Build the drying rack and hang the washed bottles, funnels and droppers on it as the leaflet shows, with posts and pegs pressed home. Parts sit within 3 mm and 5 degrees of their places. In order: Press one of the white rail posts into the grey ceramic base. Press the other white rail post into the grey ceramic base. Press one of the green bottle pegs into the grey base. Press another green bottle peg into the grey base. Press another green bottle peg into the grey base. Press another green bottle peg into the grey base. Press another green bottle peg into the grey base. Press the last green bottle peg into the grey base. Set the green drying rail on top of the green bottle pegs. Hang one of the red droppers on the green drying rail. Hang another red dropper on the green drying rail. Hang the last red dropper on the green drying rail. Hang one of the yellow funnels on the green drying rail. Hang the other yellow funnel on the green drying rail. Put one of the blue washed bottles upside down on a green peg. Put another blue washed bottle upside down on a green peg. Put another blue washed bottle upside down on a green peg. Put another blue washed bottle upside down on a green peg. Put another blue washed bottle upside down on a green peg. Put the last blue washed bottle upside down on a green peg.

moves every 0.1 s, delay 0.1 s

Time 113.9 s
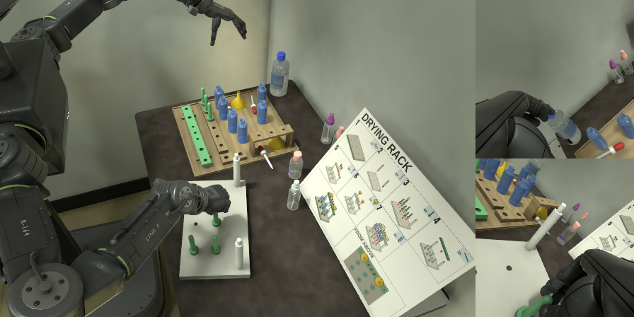C549 R481697381503600508578493563007t513528604i522548607m506547605r491536547l482535543e428636299 L490654508513599490403511478081t513510603i518411604m503410605r489410602l476412586e393629537

R496478511500501500500t500492500i500512499m500509500r500498502l500500502 L525497511497502497500
R494483521499502501500t500494500i500511499r500498503l500499502 L525497511496502497500
R492489534499503501500i499505499r500499506l501498505e530488522 L525497511496502497500
R490494545499503501500r500499505l500499503e539486530 L525496511496502497500
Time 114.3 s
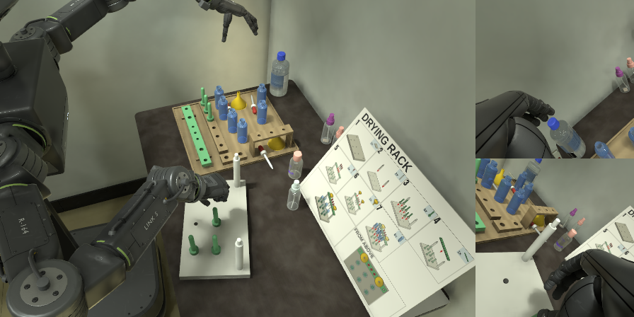C549 R480690386503600507579493561022t513522604i521558606m506555605r491534550l482534545e429634300 L499653511515598486403512481081t513510603i518411604m503410605r489410602l476412586e398630535

R487496553499503500500i499498499l500500502e545486539 L525496511496502497500
R485497556499503500500r500500502l500500501e547488547 L524496510496502497500
R485497558499504500500r500500502l500500501e546490553 L525496510496502496500
R487498559500504500500l500500501e543492559 L524496509497502496500
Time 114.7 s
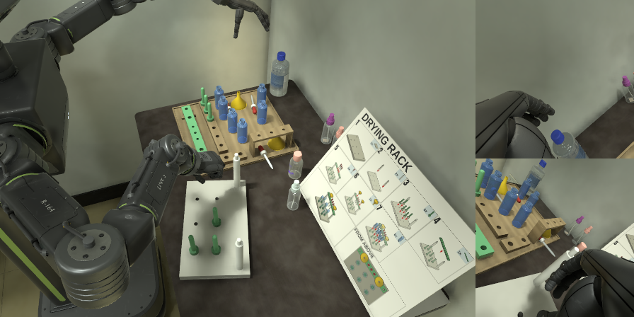C549 R476689403502600505581495559023t513522604i520556605m506556605r492534554l482533548e443629311 L508652514517596480403514483081t513510603i518411604m503410605r489410602l476412586e404631531

R490499560500504501500l500500501 L521496508498502497500
R491498559500504501500l501500502 L516497506498501498500
R492499559499504500500
R492499558499503500500 L503499501
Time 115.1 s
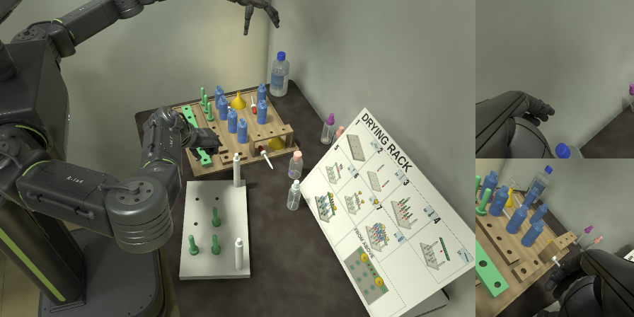C549 R473688423501600504584496554023t513522604i520556605m506556605r492534556l482533550e457627331 L515651517520595477403516484081t513510603i518411604m503410605r489410602l476412586e410632527

R493499558500503500500e517499566
R494499558500503500500e512499564
R495499558500503500500e508500564 L499499499
R497499558500504500500e503500563
